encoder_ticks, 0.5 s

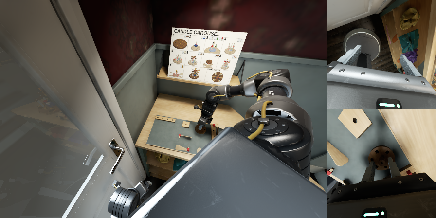R joints 56 79 -95 98 -53 -11 -88, 328 -564 52, 0 0 -100, 24 -97 0, 36. L joints -5 5 -55 122 0 -100 60, 253 -19 60, 13 -22 -97, 7 -97 23, 110. Torso joints 903. Base. Head -38 47. Camera 113 -50 749, 54 -42 -73, -62 -79 0
2688,2948,971,3167,1443,1923,1046,36,1994,2106,1420,3433,2051,910,2732,110,903,0,0,2048,1615,2578

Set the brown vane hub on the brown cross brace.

2671,2936,966,3149,1467,1923,1036,36,1995,2106,1420,3433,2051,910,2732,110,903,0,0,2048,1615,2579
